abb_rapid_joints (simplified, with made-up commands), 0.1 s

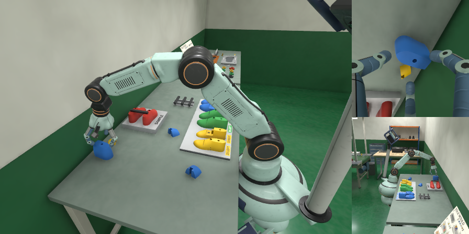R joints 26 26 75 1 56 19, 548 -279 102, 16 -16 -97, 69 -68 23, 73, tips 0 -44 147, 38 22 147, -39 22 147. Torso joints 120. Base. Camera 425 396 598, -25 -81 -54, -95 30 -1
MoveAbsJ [25.9,26.4,74.6,1.1,55.7,19.2], v10, fine, tool0;
g_MoveTo 72.6;
Set_thumb [0.0,-44.2,146.6];
Set_index [38.4,22.2,146.6];
Set_middle [-38.5,22.1,146.7];
Set_torso [120.3];
Set_base [0.0,0.0,0.0];

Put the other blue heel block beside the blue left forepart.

MoveAbsJ [25.7,27.4,76.4,1.2,52.9,18.8], v100, fine, tool0;
g_MoveTo 72.9;
Set_thumb [0.0,-44.4,146.6];
Set_index [38.4,21.8,146.7];
Set_middle [-38.3,22.2,146.7];
Set_base [-0.1,0.1,0.0];
